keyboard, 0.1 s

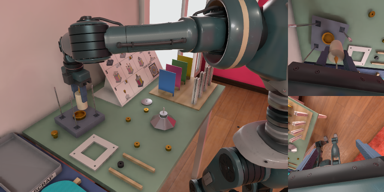R 580 231 910, 0 100 0, 99 0 15, 110. L -247 478 713, 0 100 0, 78 0 -63, 39. Base. Camera 614, 0 55 83, 100 0 0

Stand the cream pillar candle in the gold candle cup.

L> a5 f2 w4 x7
